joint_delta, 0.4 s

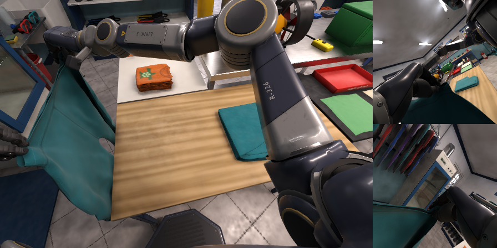R joints -10 109 -119 51 -4 8 126, 629 264 1174, 32 56 -77, 38 66 64, 0, tips 14 41 125, 22 52 126, 4 52 126, -12 47 122, -27 49 109. L joints 73 42 -18 104 130 -109 -35, 313 267 1175, 20 -73 -66, -17 63 -75, 0, tips 14 -40 125, 22 -52 126, 3 -50 126, -12 -46 122, -28 -49 109. Torso joints 589. Base. Camera 116 -21 1441, 57 -13 -81, -22 -98 0

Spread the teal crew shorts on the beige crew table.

R500502499502500498501500t505534483i497479490m501489494l500500500 L502500501500502498501500t505465483i497521490m502509495r500499500l500499500 B501500499
